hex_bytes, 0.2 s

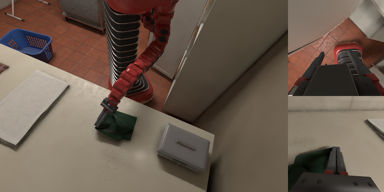R -154 787 297, -50 57 -65, -79 1 61, 2. L 335 1005 1437, 0 100 0, 38 0 -92, 80. Camera 1750, 10 84 53, 99 -12 0

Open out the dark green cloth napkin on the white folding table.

6D87D58347F972680CF7A7FF800800800800800000
